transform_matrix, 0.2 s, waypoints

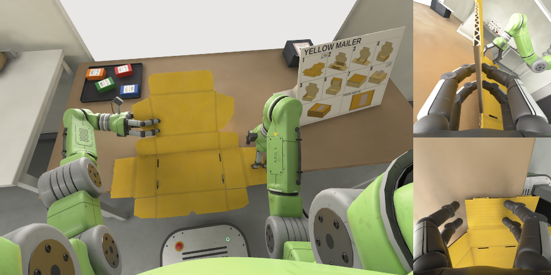R 390 -230 760, 0 7 -100, -100 5 0, 79, tips 18 -48 147, 18 47 147, -18 48 146, -18 -48 146. L 507 115 839, -11 -98 -15, -84 1 55, 0, tips 19 3 146, 18 -9 146, -18 -8 146, -18 4 145. Base. Camera 99 -8 1432, 49 -7 -87, -13 -99 0
right matrix: -0.048 -0.999 0.001 0.390 -0.996 0.048 0.069 -0.230 -0.069 0.003 -0.998 0.760; gripper: 0.079; thumb: 0.018 -0.048 0.147; index: 0.018 0.047 0.147; middle: -0.018 0.048 0.146; ring: -0.018 -0.048 0.146
left matrix: 0.538 -0.836 -0.107 0.507 -0.182 0.009 -0.983 0.115 0.823 0.549 -0.148 0.839; gripper: 0.000; thumb: 0.019 0.003 0.146; index: 0.018 -0.009 0.146; middle: -0.018 -0.008 0.146; ring: -0.018 0.004 0.145
base: 0.000 0.000 0.000

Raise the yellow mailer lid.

right matrix: -0.045 -0.999 0.015 0.389 -0.997 0.046 0.067 -0.230 -0.067 -0.012 -0.998 0.760; thumb: 0.019 -0.048 0.147; index: 0.018 0.048 0.147; ring: -0.018 -0.048 0.147
left matrix: 0.493 -0.863 -0.108 0.508 -0.188 0.016 -0.982 0.112 0.850 0.504 -0.155 0.841; thumb: 0.019 -0.029 0.123; index: 0.018 0.036 0.111; middle: -0.018 0.035 0.111; ring: -0.018 -0.034 0.113
